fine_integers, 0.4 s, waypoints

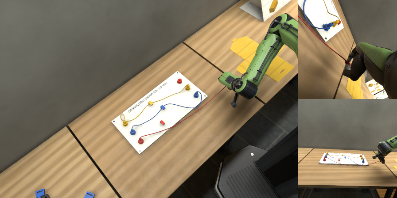R 98 -456 78, -47 -20 -86, 33 -94 4, 3, tips 18 34 106, 18 59 107, 7 44 67, -10 42 59. Base. Camera 684 17 1104, -16 -48 -86, -91 41 -6
9847,-45569,7788,28768,4687,-7843,298,1766,3363,10619,1825,5896,10741,656,4427,6671,-1002,4202,5924,0,0,0

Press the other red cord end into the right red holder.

11018,-44951,7743,28912,5164,-7525,0,1751,3544,10543,1827,5620,10615,656,4432,6689,-998,4175,5846,-24,0,-2
